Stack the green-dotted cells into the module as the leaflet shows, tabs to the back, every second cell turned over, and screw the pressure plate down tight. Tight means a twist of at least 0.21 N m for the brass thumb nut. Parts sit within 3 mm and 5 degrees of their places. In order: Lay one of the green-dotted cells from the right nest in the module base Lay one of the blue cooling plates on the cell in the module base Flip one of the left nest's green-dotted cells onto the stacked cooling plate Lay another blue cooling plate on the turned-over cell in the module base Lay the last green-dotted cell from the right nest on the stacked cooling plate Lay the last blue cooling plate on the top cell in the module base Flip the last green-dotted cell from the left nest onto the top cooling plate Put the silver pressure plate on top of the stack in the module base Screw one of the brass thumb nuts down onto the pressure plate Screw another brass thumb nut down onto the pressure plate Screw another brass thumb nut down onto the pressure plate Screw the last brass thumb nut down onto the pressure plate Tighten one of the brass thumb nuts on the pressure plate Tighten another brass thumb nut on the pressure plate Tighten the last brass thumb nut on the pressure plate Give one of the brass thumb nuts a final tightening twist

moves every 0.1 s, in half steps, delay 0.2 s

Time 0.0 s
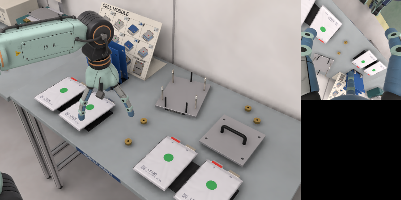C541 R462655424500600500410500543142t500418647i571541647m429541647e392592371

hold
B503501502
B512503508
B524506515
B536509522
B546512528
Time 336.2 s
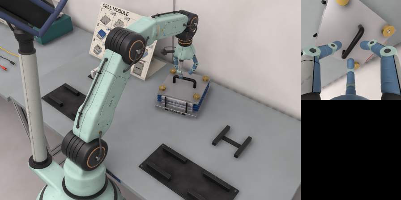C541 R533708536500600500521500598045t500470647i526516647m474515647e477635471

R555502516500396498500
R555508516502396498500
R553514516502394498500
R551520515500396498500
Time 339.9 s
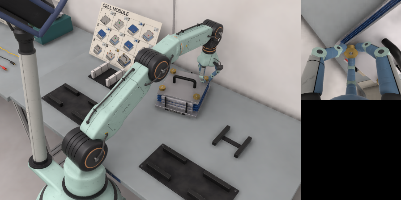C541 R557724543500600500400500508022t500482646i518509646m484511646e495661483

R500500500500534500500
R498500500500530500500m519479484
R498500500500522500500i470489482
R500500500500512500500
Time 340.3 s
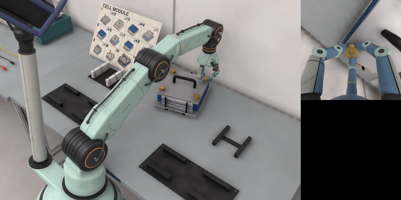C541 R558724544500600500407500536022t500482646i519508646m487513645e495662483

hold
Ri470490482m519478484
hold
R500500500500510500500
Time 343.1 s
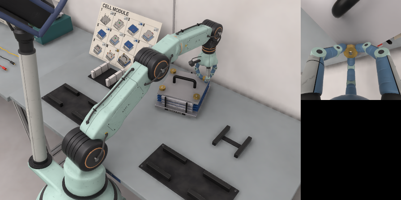C541 R558724543500600500503500600022t500481646i516510645m484510646e495661483

R500500500500552500500
R500500500500534500500t501523487i475488484m518475483
hold
hold
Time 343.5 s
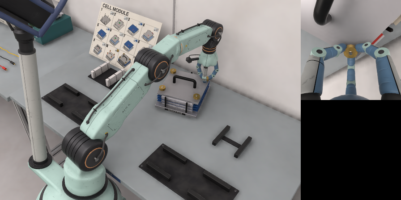C541 R558724543500600500536500593022t500481646i516509645m484510646e496662483

R498500500500524500500
R498500500500548500500
R500500500500556500500
R500500500500554500500
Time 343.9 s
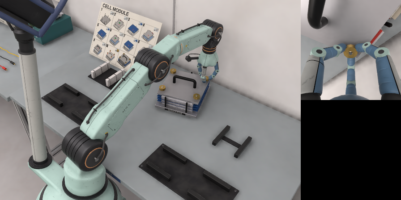C541 R558724543500600500551500586022t500481646i516509645m484510646e495662483

R498500500500534500500
Rt501523487i475489485m517474483
Rt501523487
Rt501523487
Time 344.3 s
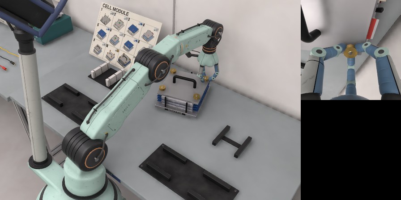C541 R558724543500600499575501567022t500481646i517509645m484510646e496662483

R498500500502506500500t501523487
R498500500502526500500t501523487m516474483
R498498500500546500500t501523487
R498500500500554500500t501523488
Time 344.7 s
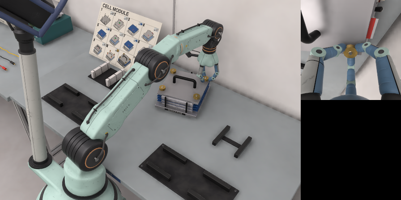C541 R558724543500600500577500564022t500481646i517509645m484510646e495661483

R498500500500552500500t501523487
R498498500500534500500t501523487i475490485
Rt501523487m516473483
Rt501523487
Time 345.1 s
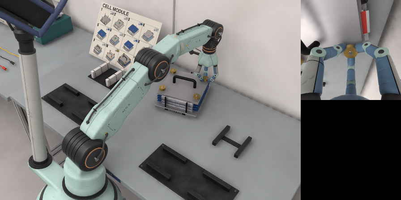C541 R558724543500600500594500535022t500481646i517509645m484510646e495661483

Rt501523487
R498500500500506500500t501523487
R498500500500526500500t501523487
R498498500500546500500t501523488
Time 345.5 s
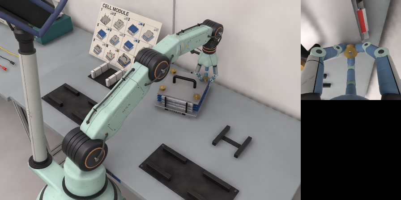C541 R558724543500600500595500530022t500481646i517509645m484510646e495661483

R498498500500556500500t501523488
R498500502500552500500t501523488
R498498502500534500500t501523487
Rt501524487
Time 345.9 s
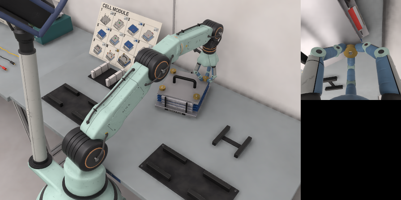C541 R558724543500600500600500498022t500480646i517508645m485510646e496662483

Rt501523488i472489484m519486487
Rt501521489i472484482m512507499
R507500495t501514493i481487489m512505497
Rt500504498i496495497m504501499
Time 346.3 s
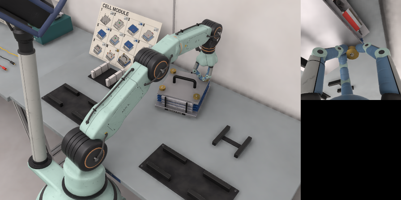C541 R556724544499600500599501489018t500485645i514511645m489486636e495662483

Rt500497500i503500500m500500499
Rt500496500i505502500m497502500
Rt500495500i505503500m495503501
Rt500491500i509505500m487517507
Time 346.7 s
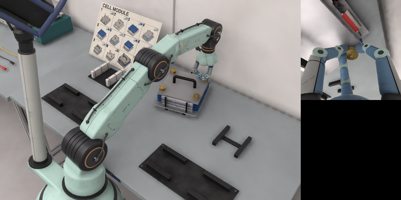C541 R557724544499600500599501488022t500482645i516511646m488485636e495662483

Rt500490501i506502501m484527511
Rt500493501m482529511
R500500500500496500500t500498501m485524507
R500498500500478500500m499510502
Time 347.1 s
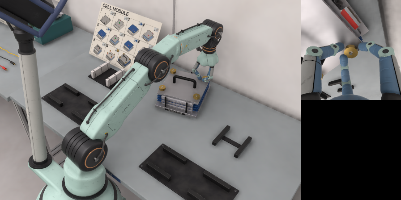C541 R558724543500600500599500488037t500472646i524515646m476503643e496662483

R500498500500462500500m505500500
R500500500500472500500m508496499
hold
hold
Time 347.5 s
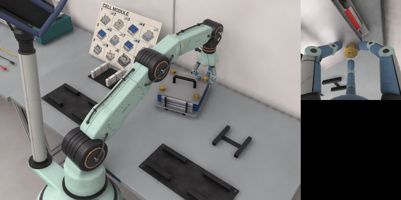C541 R558724543500600500600500506044t500471647i524514647m472517647e496662483

hold
Rt500505500i496497500m504497500
Rm504497500
Rt500505500i496497500m504497500
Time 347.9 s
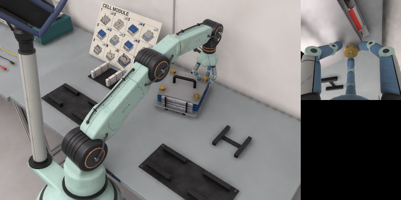C541 R557724543500600500600500508040t500472647i524514647m476514647e495662483

Rt500505500i495497500m505498500
Rt500505500i495498500m505498500
Rt500505500i495498500m505498500
Rt500501500i499500500m501499500
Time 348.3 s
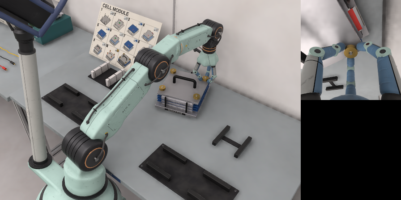C541 R558724543500600500600500508027t500479647i518510647m481511647e495662483

Rt500508496i489493494m511493494
Rt500517491i479487487m521487487
Rt500522488i472484481m528484481
hold
R500500500i474485482
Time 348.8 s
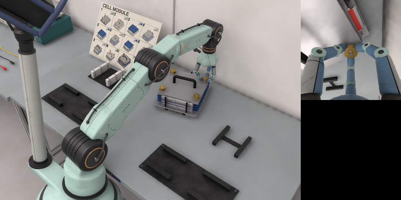C541 R558724543500600500600500508022t500481646i516510646m483511646e496662483

R500500500500504500500t500519490i477486485m523485485
R500500500500510500500t500515493i482489489m518488489
R500500500500518500500t500516492i481488488m519487488
R500500500500528500500t500518491i478487486m521485486
R500500500500534500500t500520489i474486483m523483484
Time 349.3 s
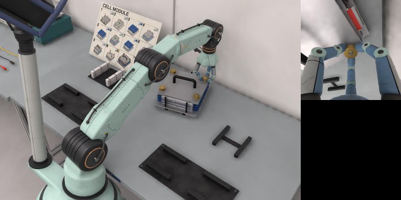C541 R558724543500600500600500500023t500481646i517509646m484511646e496662483

R500500502500536498500t500521488i472487482m524482483
R500500502500534498500i471488482m522481484
R500500502502530500500t500521489i470490482
R501500504502524500500
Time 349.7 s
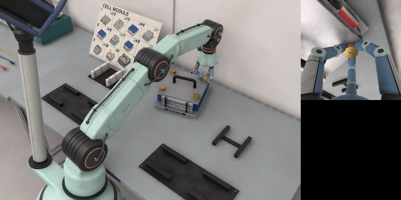C541 R557724543500600499597500475022t500481646i520506646m487512645e495661483

Ri468492482m518480485
hold
R503500504i467494482m518478485
R503500504500502500500
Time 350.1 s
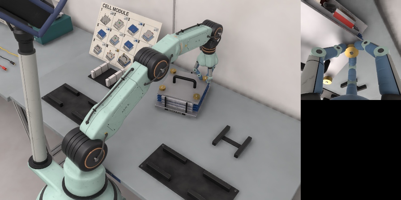C541 R557724543500600500594500466022t500481646i520505646m487512645e495660482

Rt501521489m519477484
hold
R500500498500514500500t501521489i470495483m521476483
R500500498500538500500
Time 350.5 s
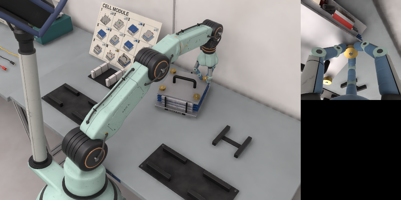C541 R557724543500600500594500465022t500481646i517505646m484512646e495661483

R502500500500540500500t501521489i469496482m520475482
R502500498500522500500t501520489i468498482
R500498498t501520489i468500483m519473482
hold
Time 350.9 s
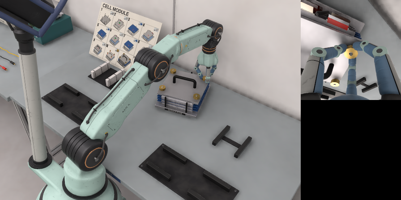C541 R557724543500600500584500446021t500482646i517503645m485513646e495661483

Rt501520489i467502483m518472482
R500498498500514500500
R500498498500538500500
R500498498500542500500t501520490i467504483m518470482
R499498496500524500500t501519489i466506483m517469481
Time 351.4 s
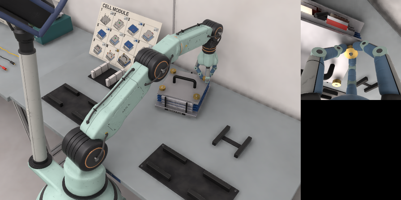C541 R557724544500600500580500440021t500482645i517503645m485513646e495661483

Rt501519489m516467481
Rt501519490
Rt501519490
Rt501510495i481501492m512483491
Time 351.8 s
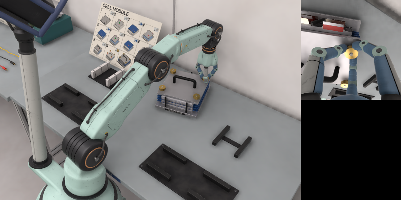C541 R557724544500600500571500429021t500483645i518501645m486515646e495661483

Rt500500499i499500500m501500500
Rt500498500i502502500m498501500
R502498498t500496500i503504500m495501500
Rt500491500i508509500m489502500
Rt500489501i509510501m490501501
Rt500492501i505512501m493500501
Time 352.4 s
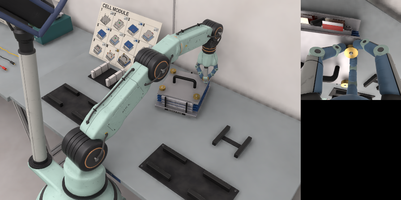C541 R557724543500600500570500429028t500478646i522502645m484516646e495661483

Rt500497501i501508501m496498501
R500494500500496500500i498504500m498498500
R500482500502488498500i499501500
R498470500502468498500
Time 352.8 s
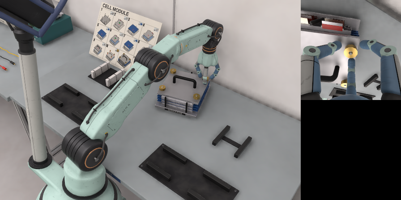C541 R558723543500600500571500429045t500470647i527515646m474515647e495661483

R497462496501442496500
R497460492503420493500
R494458487503402493500
R491464479501394494500
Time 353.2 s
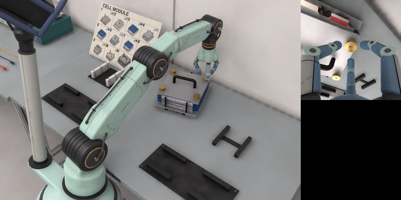C541 R557717543502600502590499455045t500470647i527515646m474515647e494658482

R488472473497390494500
R485480466495388495500
R484490460493390497500
R482494458494390499500
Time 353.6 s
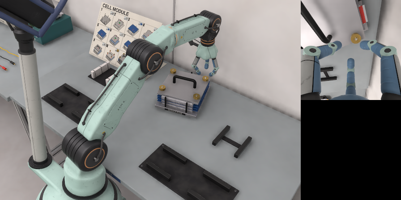C541 R555709537505600504589494545045t500470647i527515646m474515647e488645474

R482498458494390499500
R482498458493390497500
R481498456495390497500
R481500456496388499500
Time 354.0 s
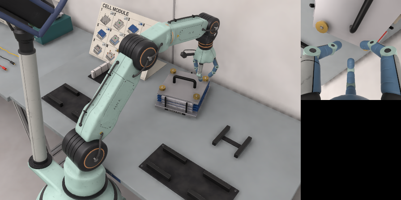C541 R551709527503600503526496596045t500470647i527515646m474515647e484637468

R482504458494390499500
R482512460494388499500
R484518462496388501500
R487524468496392501500
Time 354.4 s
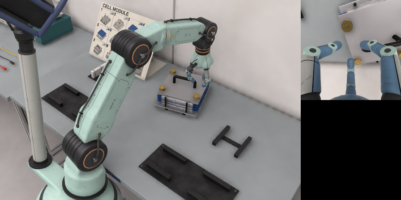C541 R546710518502600502445499584045t500470647i527515646m474515647e479631462

R488530473496400501500
R491536481496418501500
R494536489496444501500
R497532494498470500500
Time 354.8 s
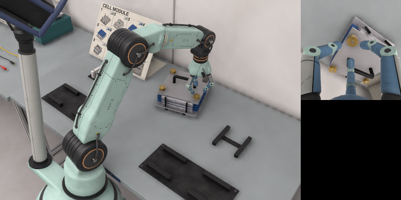C541 R544716512500600501403500525045t500470647i527515646m474515647e478629460

R499530496500488500500
R500524498500496500500
R500514500
R500506502
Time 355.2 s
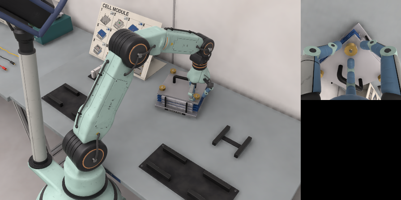C541 R543723511500600500401500510045t500470647i527515646m474515647e479630461

hold
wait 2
Rt500505500i496498500m504498500
hold
Rt500505500m504498500
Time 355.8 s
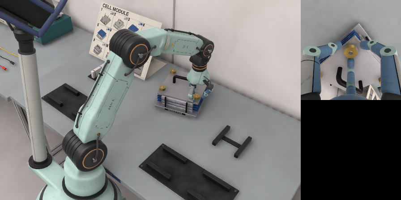C541 R543724511500600500401500510044t500470647i527515646m474515647e479631461

Rt500505500i496498500m504497500
Rt500505500i496498500m504497500
Rt500505500m504497500
Rt500505500i496498500m505498500
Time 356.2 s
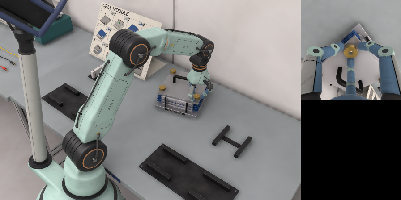C541 R543724511500600500401500510034t500476647i523513646m478513647e479631461

Rt500500499i496498500m505498500
Rt500499500m501500500
Rt500506498i495497498m506496497
Rt500516494i485492492m516491491
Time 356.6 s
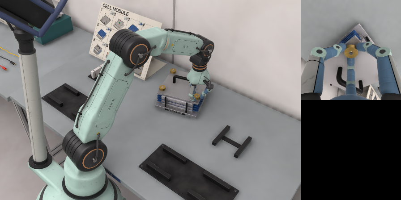C541 R543724511500600500401500510026t500479647i518510647m482510647e479631461

Rt500523489i476487485m526485484
Rt500524487i474485483m528484481
R500500500500502500500
R500500502500506500500t500522488
R498500502500510500500
R498500500500518500500i475487483
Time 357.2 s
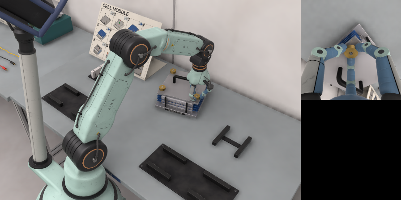C541 R543724511500600500401500512022t500482646i517509646m483510646e479631461

R500500500500528500500
R500500500500534500500i474488483m526482481
R498500500500534500500t500516492i480492489m519485487
R498500500500532500500t500515493i481493490m518486489
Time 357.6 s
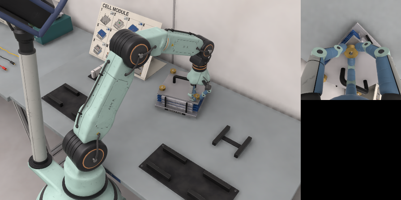C541 R543724511500600500403500525022t500482646i518508646m484511646e479631461

R500500500500530500500
R500500502500524502500t500517492i480492489m520486487
hold
R500502500500502500500t500518491i479491488m521485486
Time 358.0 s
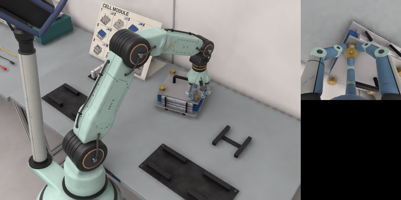C541 R543724511500600500413500550022t500481646i517509646m483510646e479631461

Rt500520490i476489486m524484484
Rt500522488i474488483m526482481
R500500502500512500500i474488484
R500500502500534500500
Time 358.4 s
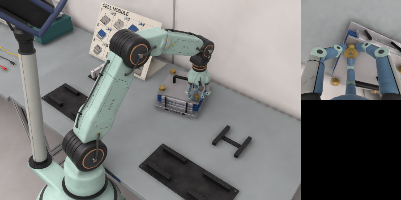C541 R543724511500600500415500552022t500481646i517509646m483510646e479631461

R500500502500550500500
R500500502500554500500
R500500502500544500500
R500500502500522500500
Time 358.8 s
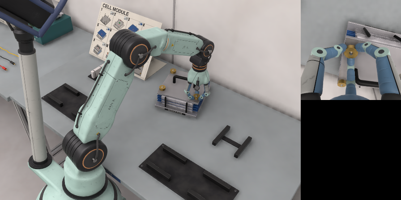C541 R543724511500600500428500569022t500482646i517509645m483509646e479631461

hold
hold
R500500502500524500500
R500500502500546500500
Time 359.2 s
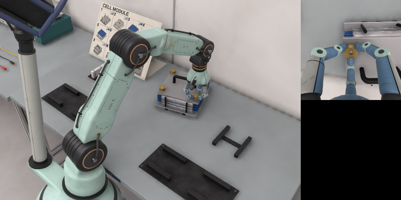C541 R543724511500600500443500582022t500481646i517509645m483509646e479631461

R500500502500554500500
R500500502500552500500
R500500502500534500500
hold
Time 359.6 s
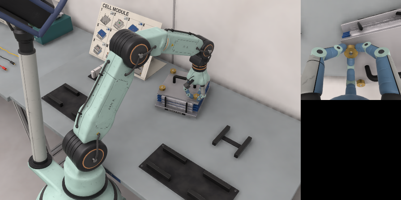C541 R543724511500600500472500596022t500481646i517509645m483509646e479631462

hold
R502500502502522500500
R502500502502546500500
R500500502500554500500
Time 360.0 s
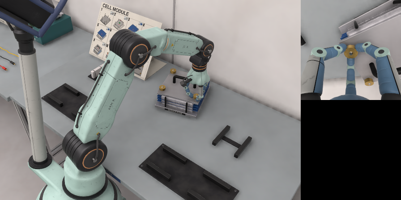C541 R543724511500600499482501598022t500481646i517509645m483509646e479631462

R502500502500552500500
R502500502500534500500i474490484
hold
hold
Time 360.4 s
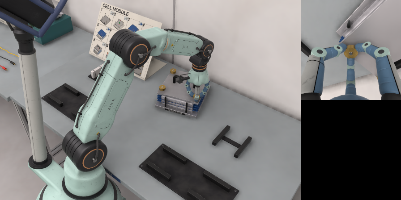C541 R543724511500600500521500598022t500481646i517509645m483509646e479631461

R502500502500522500500
R502500502500546500500
R502500502502554500500
R502500502502552500500
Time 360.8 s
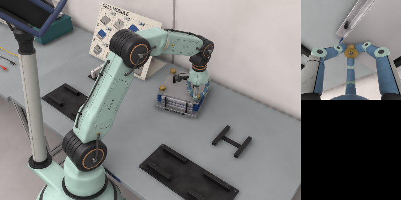C541 R543724511500600499534501594022t500481646i517509645m483509646e479631462

R502500502500532500500
R502500502500512500500
hold
hold
